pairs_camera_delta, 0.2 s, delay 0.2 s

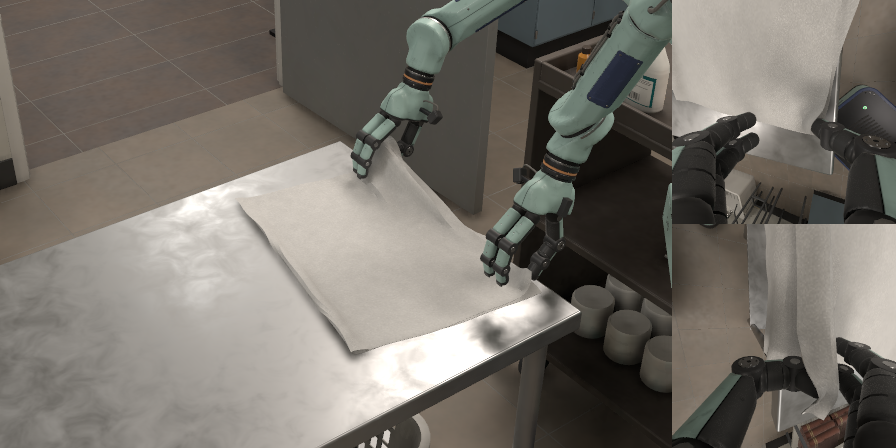R 101 -113 2240, -31 89 34, -76 -1 -65, 12, tips 0 30 120, 15 71 178, -15 58 178. L 305 76 1892, -32 89 34, 75 2 66, 70, tips 0 47 177, 15 -46 178, -15 -46 178. Camera 1191, 0 -82 -57

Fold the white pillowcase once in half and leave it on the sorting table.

R: grip=-1 thumb thumb_x=+0 thumb_y=+1 thumb_z=+1 index index_x=+0 index_y=+0 index_z=+0 middle middle_x=+0 middle_y=+0 middle_z=+0 | L: position x=+7 y=-5 z=+2 grip=+1 thumb thumb_x=+0 thumb_y=+1 thumb_z=+0 index index_x=+0 index_y=-1 index_z=+0 middle middle_x=+0 middle_y=+0 middle_z=+0
